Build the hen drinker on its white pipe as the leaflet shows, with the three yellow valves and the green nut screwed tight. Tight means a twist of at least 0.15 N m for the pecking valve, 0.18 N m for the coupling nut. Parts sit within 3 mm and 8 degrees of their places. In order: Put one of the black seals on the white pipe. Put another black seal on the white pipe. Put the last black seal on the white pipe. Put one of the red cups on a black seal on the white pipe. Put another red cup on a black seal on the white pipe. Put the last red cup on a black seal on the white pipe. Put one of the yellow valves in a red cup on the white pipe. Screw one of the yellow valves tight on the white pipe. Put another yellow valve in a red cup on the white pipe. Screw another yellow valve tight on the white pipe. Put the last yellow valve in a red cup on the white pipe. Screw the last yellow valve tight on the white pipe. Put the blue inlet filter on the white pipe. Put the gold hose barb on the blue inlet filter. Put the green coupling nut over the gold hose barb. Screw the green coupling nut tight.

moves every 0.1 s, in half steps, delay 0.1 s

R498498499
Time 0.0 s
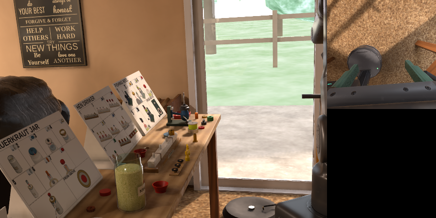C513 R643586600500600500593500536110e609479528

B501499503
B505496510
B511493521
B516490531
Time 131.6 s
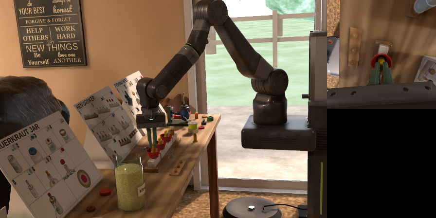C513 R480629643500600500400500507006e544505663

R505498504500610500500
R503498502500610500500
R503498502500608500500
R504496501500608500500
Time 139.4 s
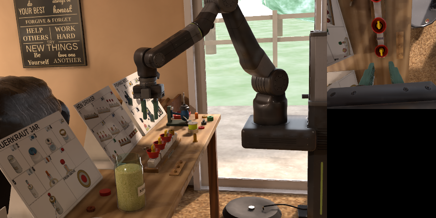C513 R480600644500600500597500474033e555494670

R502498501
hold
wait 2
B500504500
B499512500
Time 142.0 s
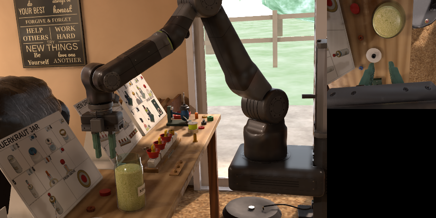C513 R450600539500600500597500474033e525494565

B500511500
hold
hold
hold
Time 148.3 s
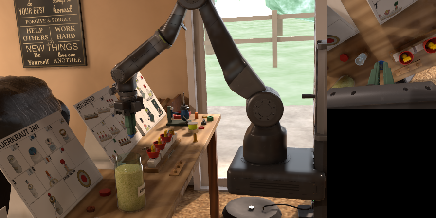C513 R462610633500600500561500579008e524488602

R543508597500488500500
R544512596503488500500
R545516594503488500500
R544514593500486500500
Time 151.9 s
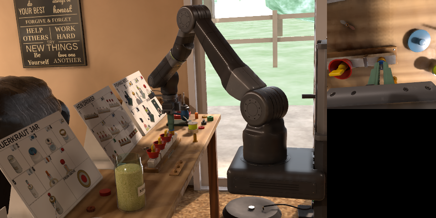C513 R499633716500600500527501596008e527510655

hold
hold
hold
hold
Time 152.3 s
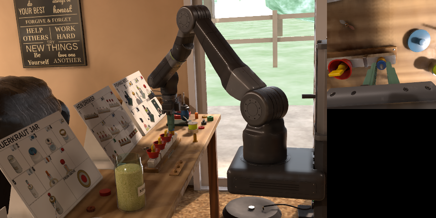C513 R499633716500600500527500596028e527510655

hold
R502484497
R508460496
R528458499500498500506
R555478505
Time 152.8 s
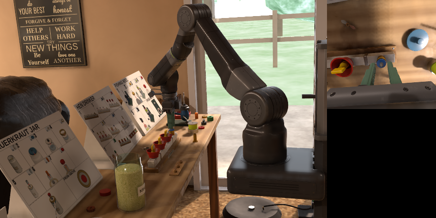C513 R500629716500600500527500596028e528507653

R574500510
R582516509
R576522507
R563524504
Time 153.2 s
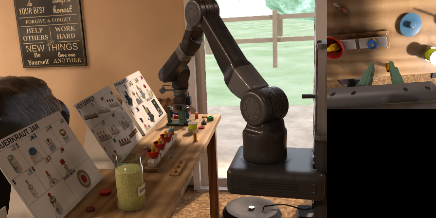C513 R514628718500600500526500597034e536504655

R546526503
R527526501
R511520499
hold
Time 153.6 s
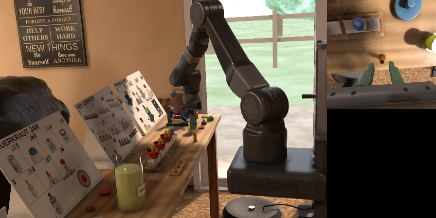C513 R525634719500600500526500597034e539506659

R501498498
hold
hold
hold
R504520498
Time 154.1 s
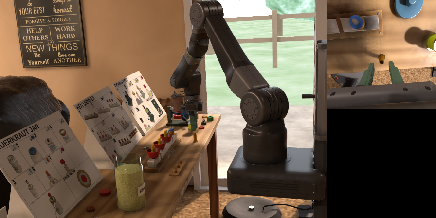C513 R525635719500600500526500597034e539507660

R505544497
R502550497
R500542497
R501524496
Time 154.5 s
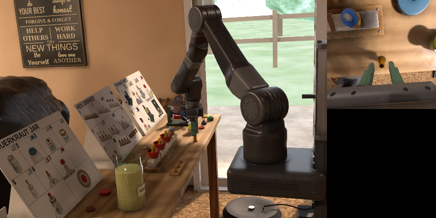C513 R526643719500600500526500597034e537511663

hold
hold
R501498498500502500475
hold
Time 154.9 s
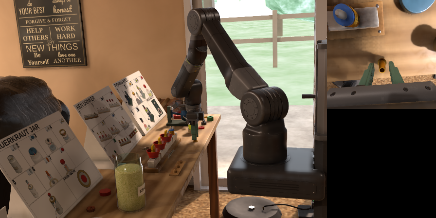C513 R526646719500600500526500597034e537513665

hold
hold
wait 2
R501498498500498500494
hold
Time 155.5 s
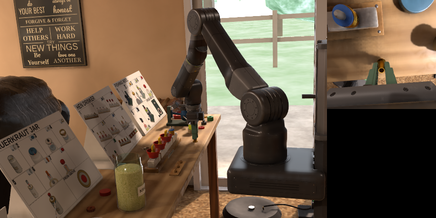C513 R526646719501600500527500596015e537513665

hold
hold
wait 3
R495462496
R484426495
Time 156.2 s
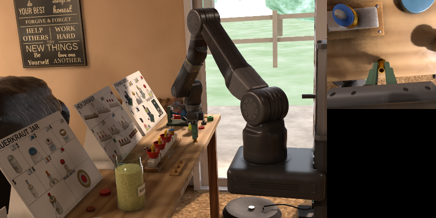C513 R525646719501600499526500597015e537513665

R461414492
R436420490
R419430490
R413442490
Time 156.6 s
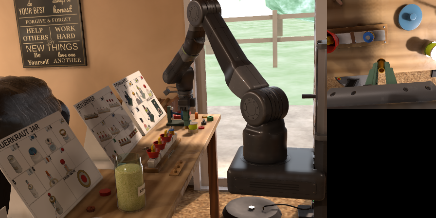C513 R515628717501600500526500597015e536505656

R426460490
R446478491
R469502494500500503500
R488520496
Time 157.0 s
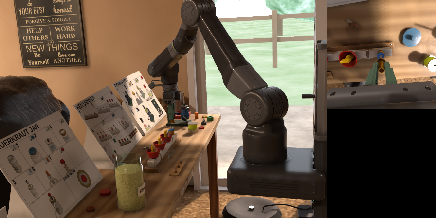C513 R500621716501600500526500597015e531504651

R497516498
hold
hold
R501508498
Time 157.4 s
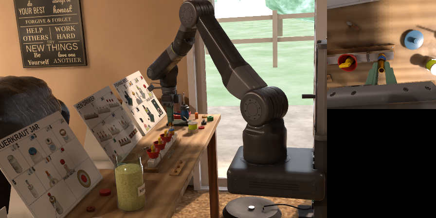C513 R499624716500600500526500597015e529505651

R503518500
R503522500
R502520497
hold
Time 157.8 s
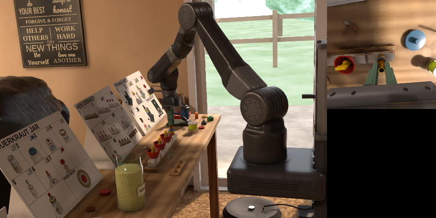C513 R499628716500600500526500597015e528507653

hold
hold
R501500498
hold
R501498498500500500519
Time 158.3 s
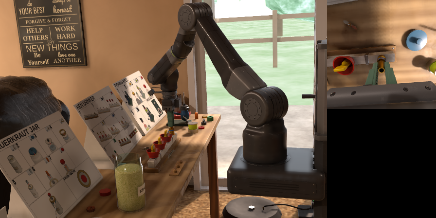C513 R499629716500600500526500597015e528508653

hold
hold
hold
hold
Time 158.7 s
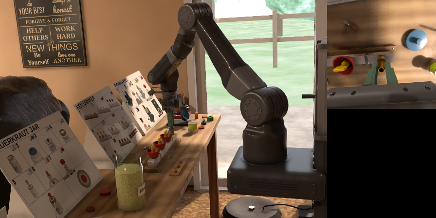C513 R499629716500600500526500597029e528508653

hold
R502492497
R502464497
R500430497
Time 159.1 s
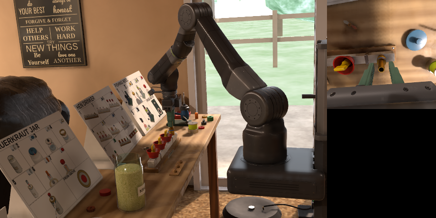C513 R499627716500600500526500597034e528507653

R500408497
R500404497
R500416500
R500436500
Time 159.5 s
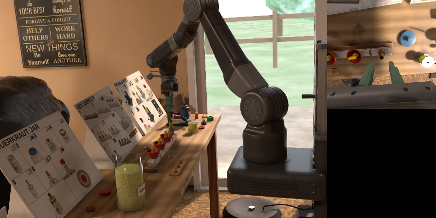C513 R499608716500600500526500597034e533500647

R501464498
hold
hold
R500498497
B500499500
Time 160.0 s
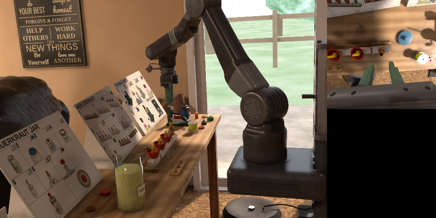C513 R499602716500600500526500597034e535497644

B499493500
B498483500
B497470500
B496459500
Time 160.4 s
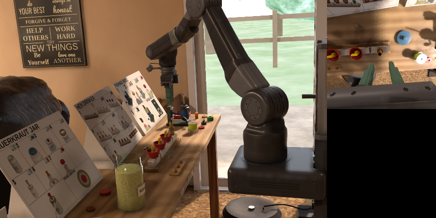C513 R500602719500600500526500597034e537497647

B495450500
B495443500
B495439500
B494438500
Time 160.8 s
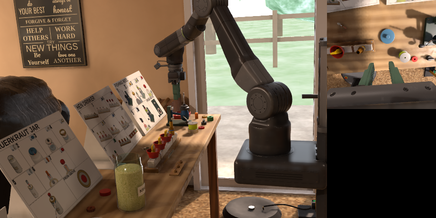C513 R509602738500600500526500597034e546497667

B494439499
B494443499
B495449500
B496458500
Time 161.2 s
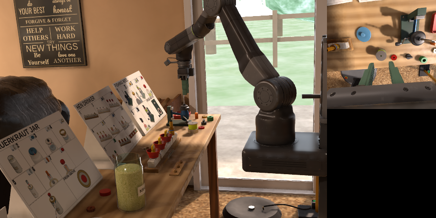C513 R521602764500600500526500597034e557497691

B497468500
B498480500
B499492500
hold
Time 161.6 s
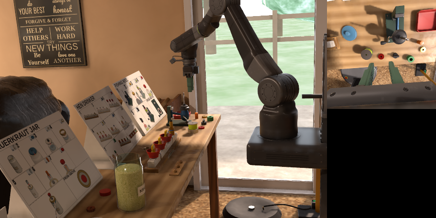C513 R527602777500600500526501597034e563497705

hold
hold
hold
hold
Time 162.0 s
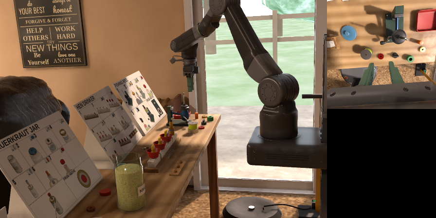C513 R527602777500600500526500597034e563497705

hold
R514516514500484500514
R531538532500468500500
R542554546500456500500
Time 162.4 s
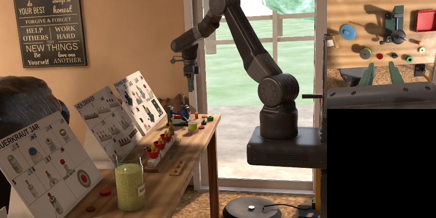C513 R528603778500600500521500598034e563498706

R549562551500446500500
R552566554502442501500
R551566555502444501500
R551564555502444501500
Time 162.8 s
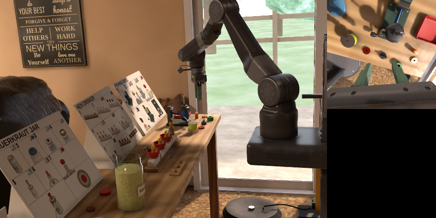C513 R538617790500600499482501598048e564506718

R549562557501444498500
R546554552501450498500
R538548543502458501500
R525544527502468501500
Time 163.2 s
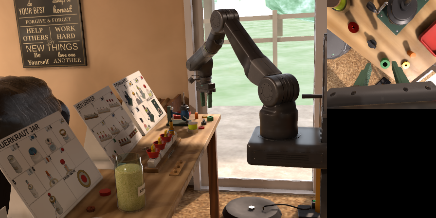C513 R549631802500600499444501583048e566517730

R511540511503480500500
R506524502503490500500
hold
R501498498500500500500
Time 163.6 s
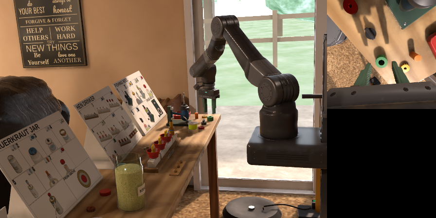C513 R552640806500600500431500572048e567523735

hold
R500498497
R501500496
R502518497
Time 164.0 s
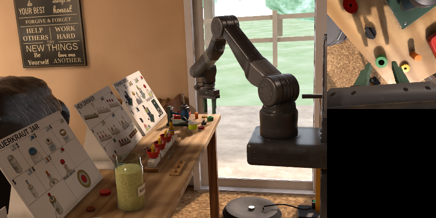C513 R552640806500600500431500572048e567523735

R503536500
R503542500
R504534498
R504518495
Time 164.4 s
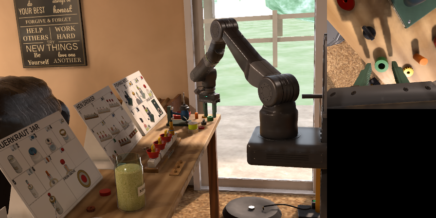C513 R553646806500600500431500572048e566527738

R502504497
hold
R501498498500500500460
R500498497500500500460
R500498497500500500460
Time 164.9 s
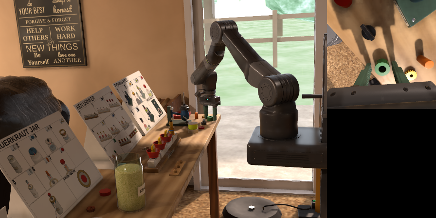C513 R553649806500600500431500572048e566529738

hold
R501498498500500500462
hold
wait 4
R496470486500488500500
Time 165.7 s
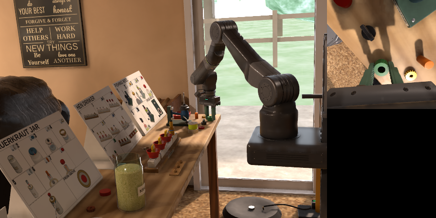C513 R553649806500600500431501572032e566529738

R487440472500476500500
R478428457502468501500
R472430448500464500500
R469434442500464500500
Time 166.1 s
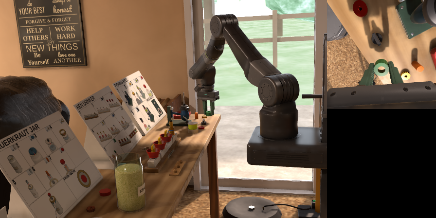C513 R550639801500600500420500560032e566520732

R469438440500462500500
R464446436500462500500
R459454429500462500500
R457464425498462499500
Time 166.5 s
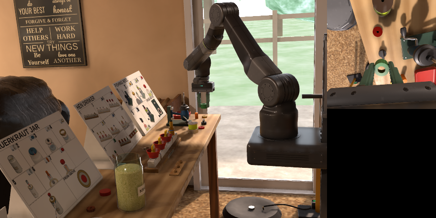C513 R542626788500600501406500535032e564508720

R458470424497462500500
R459476419499462502500
R459480417500464500500
R455484418500462500500
